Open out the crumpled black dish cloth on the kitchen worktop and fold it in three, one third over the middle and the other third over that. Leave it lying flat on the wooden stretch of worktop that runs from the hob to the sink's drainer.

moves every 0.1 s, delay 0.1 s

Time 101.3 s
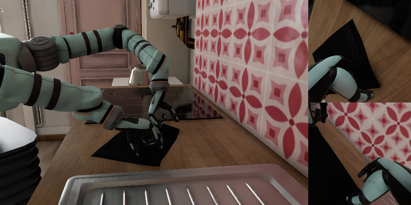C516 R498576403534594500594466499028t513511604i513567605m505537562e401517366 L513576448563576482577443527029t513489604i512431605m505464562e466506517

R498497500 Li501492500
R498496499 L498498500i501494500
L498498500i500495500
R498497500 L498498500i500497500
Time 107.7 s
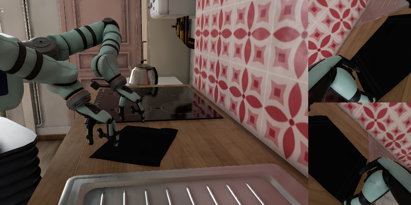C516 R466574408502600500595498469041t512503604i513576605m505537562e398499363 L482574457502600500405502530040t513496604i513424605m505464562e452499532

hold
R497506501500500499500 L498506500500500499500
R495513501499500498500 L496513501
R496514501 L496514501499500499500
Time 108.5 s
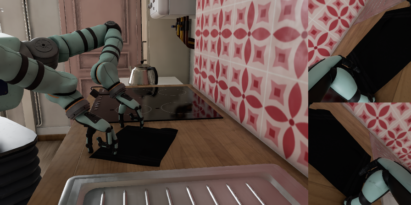C516 R466580408503600499595497469037t512504604i513571605m505537562e399504364 L481580457503600499405503531037t513495604i513428605m505464562e454503531

R503503498t500506500i500495500 L504503499t500495500i500505500
R504502498i500495500 L505503498i500505500
R504502498t500507500i500495500 L504502498i500505500
R504502498i500495500 L503502499i500505500
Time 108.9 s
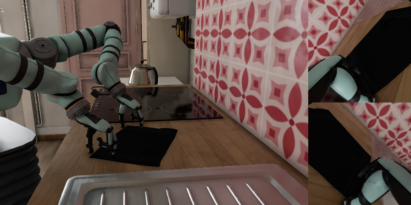C516 R466580408503600499595497469034t512504604i513565605m505537562e399504364 L482580456502600499405503530035t513496604i513433605m505464562e455503531

R503502498i500496500 L503503499t500493500i500505500
R503502498t500507500i500496500 L503503499i500505500
R503502498t500507500i500496500 L504503499i500505500
R503502498 L504503499i500505500
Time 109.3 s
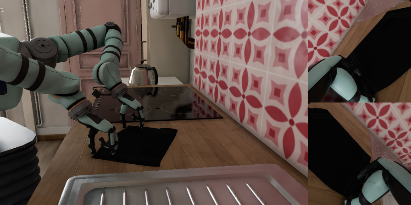C516 R468580408503600499595497469031t512505604i513560605m505537562e399505365 L483580456503600499405503531033t512495604i512437605m505464562e455504531

R503502499t500507501i500497501 L503503499t500493500i500504500
R503502499i500497501 L503503499t500493501i500504501
R503502498i500496500 L503503499t500492501i500504501
R503503498i500495500 L503503499i500504500
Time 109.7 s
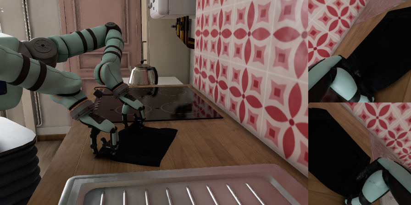C516 R469580407503600499595497469027t512506605i513555606m505537562e399505365 L485580456503600499405503530028t512493604i512443605m505464562e455504530

R504503498i500495500 L504503499i501506500
R504503498t501505500i501495500 L504503499i501506500
R503503498i501495500 L504503499t501494500i501505500
R503503498i501495500 L503503499i501506500
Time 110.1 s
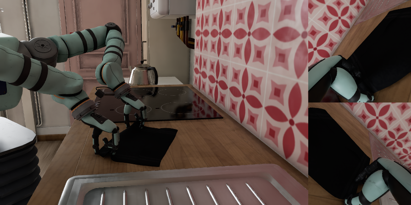C516 R470580407503600499595497469025t512505605i513549605m505537562e400505365 L486580455503600499405503530023t512492605i513449606m505464562e456504530

R503503499i500495500 L502503499t500493500i500505500
R503503499t500501500i500495500 L502503499i500505500
R502503499i501496499 L502503499t500493500i501506500
R501502499t501502500i501496499 Lt500492500i501506499
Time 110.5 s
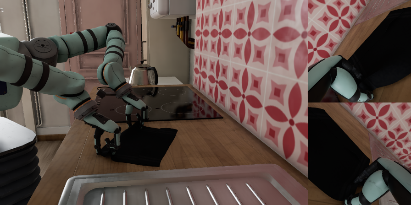C516 R472580406503600499595497469023t512504604i514543605m505537562e400506366 L488580455503600499405503530018t513490605i514455606m505464562e456505530

R501501499t501508500i501495498 L501502499i501506498
R500499499t501520498i502487494m500500498 L500500500t501491500
R500496499t502529496i504480489m500500497 L500497500t500490499
R500491499t503527495i504481489 L501492499t500489499
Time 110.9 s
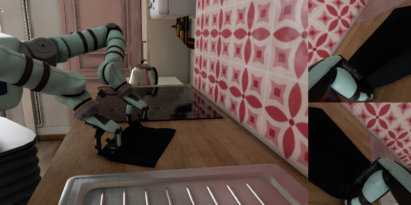C516 R472580406503600499595497469011t512512604i516533602m505537561e400506365 L488580455502600499405502530011t513486605i515461604m505464562e456504530

R500487500t503525494i503486490m500500497 L501487499t500491499
R501484499i503489492 L501484499t500493500
R502484498t503523494m500500497 L502484499t500494500
R501491499 L502490499t500495500
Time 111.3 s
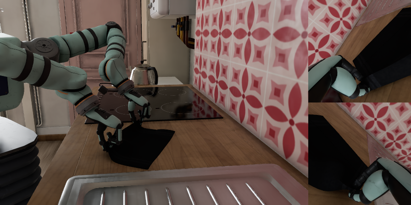C516 R473575406503600499595497469002t511519604i516529600m505537558e399503365 L489576455503600499405503530001t513476604i515461604m505464562e455502530

R500497500t504523493m500500497 L500496499t500494500i499496501
Rt504523493i503487491 Lt500493500
Rm500500498 Lt501493500
Rt504523493m500501498 Lt501493499i500499500
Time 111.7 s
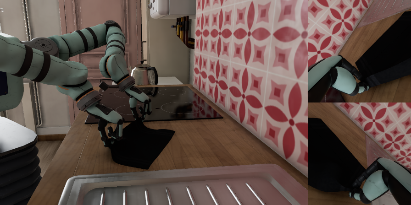C516 R474573406503600499595497469001t511520604i516530600m505537555e399502365 L490573454503600499405503530000t512471605i514457605m505464562e454502531

Lt501492499
Rt504523493 Lt501492499
L499499500i500501500
Lt501493499
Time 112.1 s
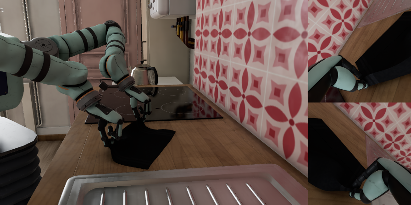C516 R474573406503600499595496469001t510520604i516530600m505538553e399502365 L490573454503600499405503530000t512467606i514453606m505464562e454502531

Lt502486495i502513496m500500499
Lt503478490i504522490m500500497
Lt504472486i505528486
Lm500500497
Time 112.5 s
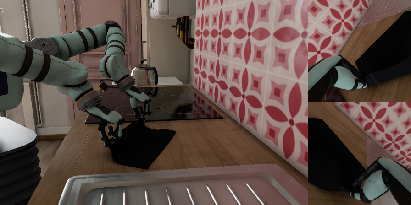C516 R474573406503600499595496469001t510520604i516530600m505538553e399502365 L490573454503600499405503530000t512467605i514454606m505464560e454502531

Lm500500497
hold
Lm500500497
hold
Lm500500497
R499497498 L499496499
R499494495500500499500 L500494498500501499500m500499498
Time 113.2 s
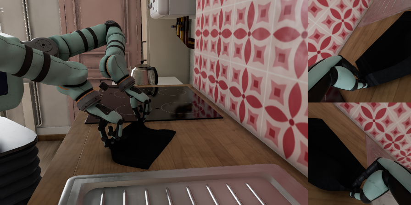C516 R474573406503600499595496469001t510520604i516530600m505538553e399502365 L490573454503600499405503530000t512467605i514454606m505463555e454502531

R500492493 L502491498500501498500
R501491491499500498500 L503489497499501498500m500499499
R505490491499500495500 L506489496498502496500
R509489492498499493500 L510490495498502493500
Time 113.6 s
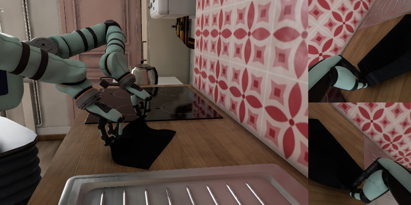C516 R475570402506600498595494469001t510520604i516530600m505538553e398500363 L492570453506600498405506532000t512467605i514454606m505462553e454501531

R512491492497500491500 L513492494497502491500
R514494491497500490500 L516494494496502490500
R517498492497500490500 L518499493496501490500
R519502492496500489500 L518504492496501489500
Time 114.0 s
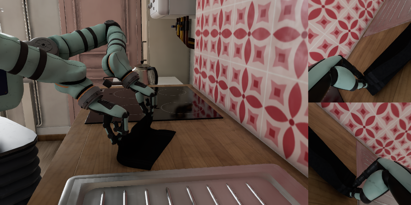C516 R481568399517598495594482470001t510520604i516530600m505538553e398500363 L498567451517598493408518534000t512467605i514454606m505462553e454502530

R517506493496500489500 L516507493496500489500
R511507495497500490500 L511508495497500490500
R501508499498500492500 L502508499497500492500
R493508501498500493500 L493508502498500494500
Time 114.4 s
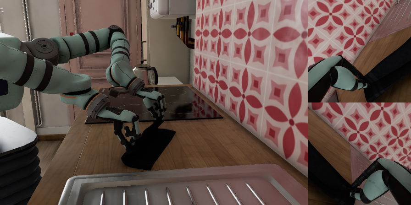C516 R489570396532594490590467472001t510520604i516530600m505538553e400505365 L506571448531594488412533533000t512467605i514454606m505462553e458507528

R490507503498500495500 L490507502498500495500
R492505502499500496500 L492505502498500496500
R495502501 L495503501
hold
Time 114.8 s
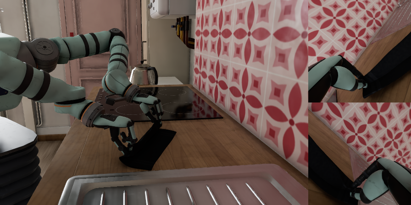C516 R486574397540591488587458472001t510520604i516530600m505538553e400507365 L503574449539591485415542532000t512467605i514454606m505462553e458510529

L499499500
hold
hold
hold
R497500501t504521494i502489493 L498499500t503474488i504524488
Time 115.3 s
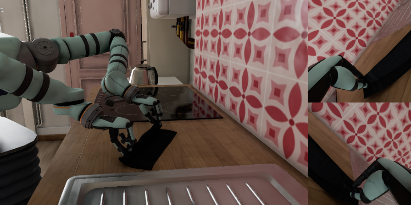C516 R486574397540591487587458472001t510520604i516530600m505538553e400507365 L503575449539591485415541532000t512467605i514454606m505462553e458510529

R496502501t504512498i500504501m500499503 L498500500t502489495i502510495m500501504
R495503501t503500500i497520505m500500505 L498501500t501509499i499490500m500500506
R494503501500500501500t503495501i497528505m500498507 L498502500501500500500t500517499i498483499m500501508
R494502501t503492500i496530502m500499507 L497502500501500501500t500519499i498482499m500500506
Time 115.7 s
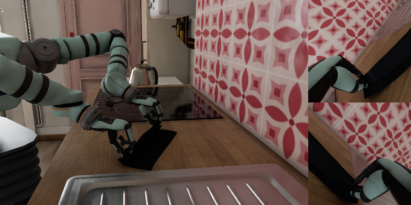C516 R485576397539591487587459473008t512522604i514547605m505537558e400508365 L503576449538591486415541532005t513473604i514447606m505463559e459511529

R494501501t501494500i498517500m500500502e501498503 L497501500t500513500i499489500m500500502
R495500501i499507500m500500502 L496500500t500505500i500497500m500500502
R496499501m500500501 L496499501m500500501
R497499501501500501500 L497498501i500501500
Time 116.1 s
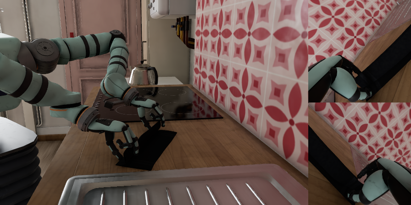C516 R483577398539591487587459473021t513516604i512563605m505536562e400506365 L502577449538592486414540532022t513485604i513437605m505463562e459511529

R497500501 L497499501500500501500
R497500500 L496499501
R496499500 L496499500
L496499500
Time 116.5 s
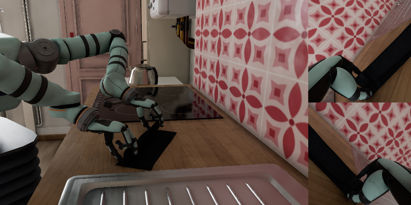C516 R482577398538592488587460472022t513515604i512563606m505536562e400506365 L501577449537592486414539532021t513484604i513437605m505463562e458511529

R497499500500500501500
R498499500
hold
hold
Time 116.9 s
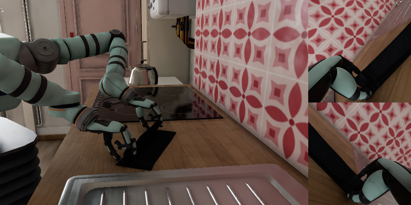C516 R482577398537592488588461472022t513515604i512563606m505536562e400506365 L501577449537592486414539532021t513484604i513437605m505463562e458511529

R497497497 L498498500501500501500t500502500i500499500
R496496494501499502500 L498497498t500503500
R494495488502498504500 L498495495501501502500
R493494485502496505500t500497501i500502500 L497494491501501503500
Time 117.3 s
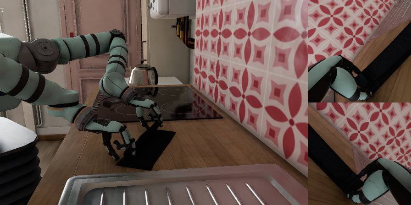C516 R481576396534593490589464473022t513515604i512563606m505536562e398505362 L500577448534593487413537533023t513486604i513436605m505463562e459511529

R492494483503491505500t500492501i500507500 L495494484501503503500t500500501
R492495484503487505500t500493500 L492496477501505503500t500499500
R492495484504485504500 L490497473501506503500t500499500
R492494486504483504500 L490497471501507503500e513510484
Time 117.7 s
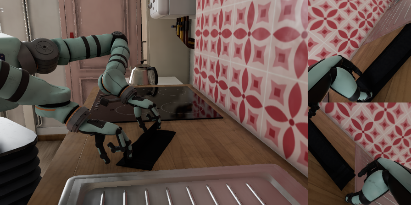C516 R478575390529596498595471485031t513509605i512569606m505536562e394503353 L498576441530595487414533538023t513486605i513436605m505463562e461513526

R493494489503482503500 L490497472502507502500
R494495491503482501500 L490497474501507502500
R495496495503482500500 L490498475501507502500
R497496498502482498500 L491498477501507502500
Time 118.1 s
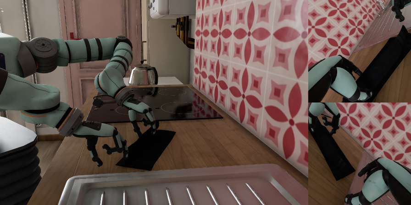C516 R476573386525596510596474510032t513508604i512570606m505536562e388502344 L494575429525596486417528548023t513485605i513436605m505463562e466517519

R497496500502483497500 L491498479500506501500
R497496500502484497500 L492498481500505501500t500497500i500503500
R497496501501485496500 L494498486501504501500t500495500i500505500
R497497502501486496500 L496499493t500495500i500505500
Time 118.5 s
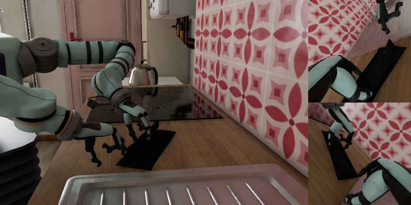C516 R475572386525595518589470533032t513508604i512570606m505536562e386500342 L491575420521597485421526555021t513484605i513438605m505463562e470521513

R498499502502487495500 L497498497t500495500i500505500
R499499502502488494500 Lt500496500i500505500
R498499503502489494500 Lt500496500i500505500
R498499503502489495500 Lt500495500i500505500
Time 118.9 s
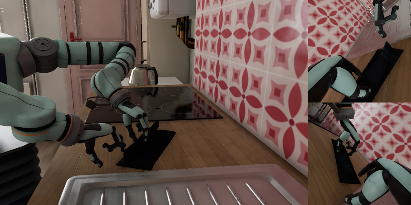C516 R475572387529592526577461551032t513508604i512570606m505536562e386503342 L491575419521597485421525556012t513478605i513445605m505463562e470522511

R498499502503489495500 L499499500i500505500
R499499503503488494500 Lt500496500i500505500
R499499503503488494500 Lt500495500i501506500
R498498503504489495500 Lt500495500i501506500
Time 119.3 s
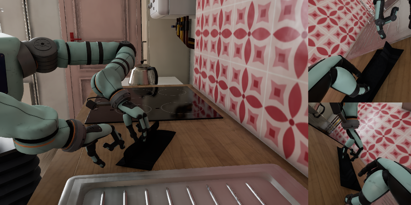C516 R476572389531588535563453562032t513508604i512570606m505536562e387508342 L491575419521597485421525556004t513473605i513451606m505463562e470522511

R499498503504489495500 Lt500495500i501506500
R499499503504489495500 Lt500495500i501506500
R499499503504489496500 L499498500t500495500i501506499
R499499502504489496500 Lt500494499i501506498
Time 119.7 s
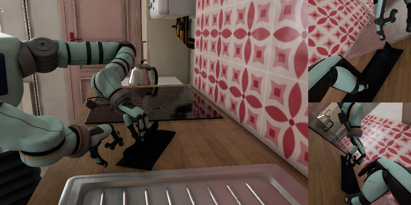C516 R476572390530584546549445568032t513508604i512570606m505536562e389514343 L491575419521597485421525556000t513469605i514455606m505463562e470522511

R499499502504490496500 Lt500493499
R499498502504491496500 Lt500494499i500503499
R498499502503493497500 Lt501491497i501509497m500500499
R498499501502495498500 Lt501486495i502515495m500500497
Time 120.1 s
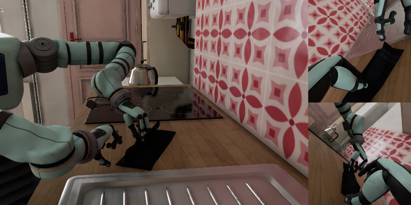C516 R476572392527580554536439571032t513508604i512570606m505536562e392521347 L491575419521597485421525556000t513467605i514454606m505463562e470522511

Lt502484494i503518493
Lm500500497
Li503517493m500500497
hold
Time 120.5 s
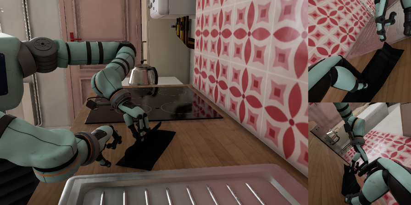C516 R476572392527579555534439571032t513508604i512570606m505536562e392522347 L491575419521597485421526556000t512467605i514455606m505463559e470522511

Lm500500497
hold
Lm500500498
Lm500500498
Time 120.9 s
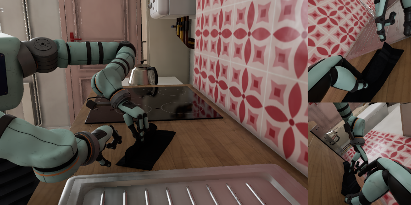C516 R476572392527579555534439571032t513508604i512570606m505536562e392522347 L491575419521597485421526556000t512467605i514455606m505463554e470522511

Lm500500498
hold
Lm500499499
R497498498 L498497500500501500500m500499499
R496498495 L498496500500502500500
R495498491 L498495500500503501500
R493497487 L497495500501503502500
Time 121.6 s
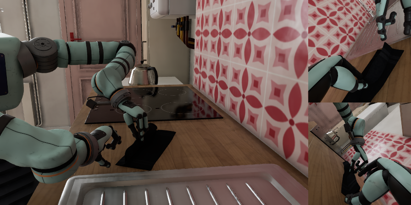C516 R475572390527579555534439571032t513508604i512570606m505536562e391522346 L491575419520597485422525558000t512467605i514455606m505462553e470521512

R493497486 L496494500501504502500
R493498488 L496493500502506501500
R495498492 L496493501502507502500
R496498496 L496493502502508503500
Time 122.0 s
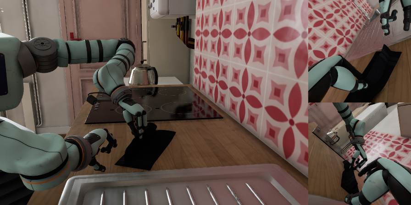C516 R473572384527579555534439571032t513508604i512570606m505536562e390521343 L490573419517598486426522564000t512467605i514455606m505462553e469518513

L495493502503509503500
R498498500 L495494501504509503500
L496496501505508504500
L496498500506508505500
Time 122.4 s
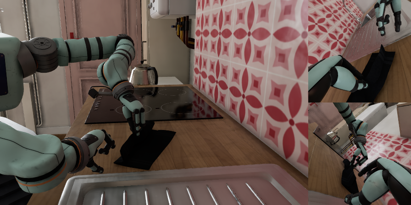C516 R473571384527579555534439571032t513508604i512570606m505536562e389521343 L488571419511599488433516573000t512467605i514455606m505462553e468515515

L496499500506508506500
L496499500506506505500
R498498500 L496498500505504504500
L497499500504503502500
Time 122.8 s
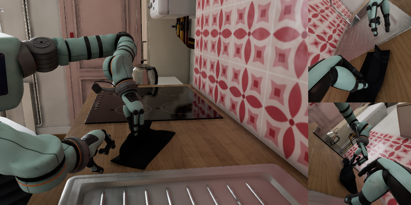C516 R473571384527579555534439571032t513508604i512570606m505536562e389521343 L487571420501600497442503581000t512467605i514455606m505462553e469513513

L498498500502502501500
L499498500
hold
hold
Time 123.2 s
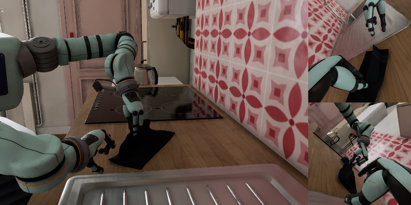C516 R473571384527579555534439571032t513508604i512570606m505536562e389521343 L486571420500600500444500583000t512467605i514455606m505462553e469513512

hold
L498499500500499499500
L499500500499497499500
L500500500498494498500
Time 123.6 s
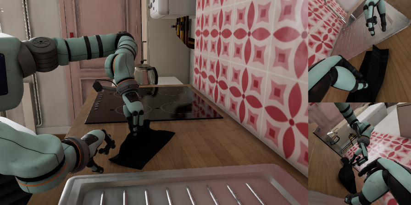C516 R473571384527579555534439571032t513508604i512570606m505536562e389521343 L486571420500600500443500582000t512467605i514455606m505462553e469513512

L500501499497492498500
L500502499496491497500
L500502500496491497500
L500502500497491496500e502505497
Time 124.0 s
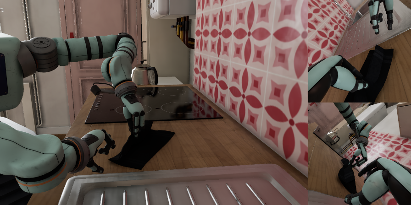C516 R473571384527579555534439571032t513508604i512570606m505536562e389521343 L487573420504600495433506574000t512467605i514455606m505462553e469515513

L500503499497491496500
L501503499496491496500
L500502500497492496500
L499501500498495497500
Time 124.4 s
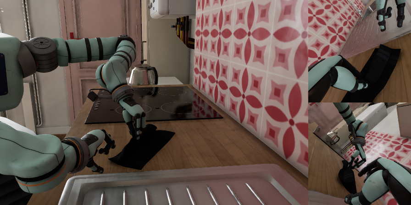C516 R473571384527579555534439571032t513508604i512570606m505536562e389521343 L488574419510599491425513565000t512467605i514455606m505462553e470517512

L499500500498497498500
L499499500
L499499500500499499500
hold
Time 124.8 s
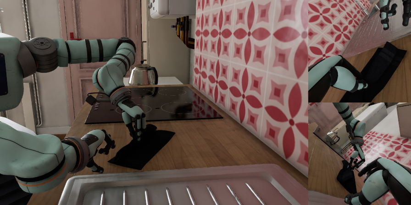C516 R473571384527579555534439571032t513508604i512570606m505536562e389521343 L489575419513599489422517560000t512467605i514455606m505462553e470519511

hold
hold
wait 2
R498500507501500500500i500501500
R497501515502501499500t500499500 L498498500
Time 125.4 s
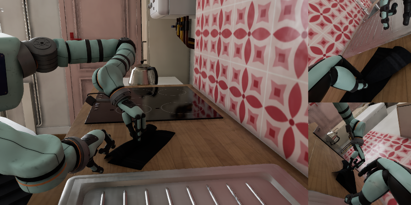C516 R473571384527579555534438571032t513508604i512570606m505536562e390521343 L489575419514598489422517560000t512467605i514455606m505462553e470519511

R497501518502502499500 L498497500
R497501517502501499500i500501500
R497501516502501499500 L498497500
R497502516502501499500t500499500 L498497500
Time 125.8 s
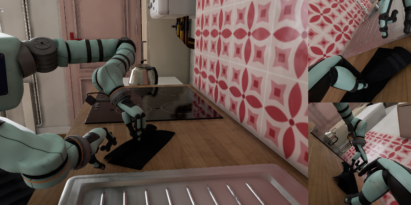C516 R473573392529577557535436569034t513507604i512571606m505536562e389522343 L488575419514598489422517560000t512467605i514455606m505462553e470518511

R498501516501501499500
R499500514501501499500
R501499512
R503499511
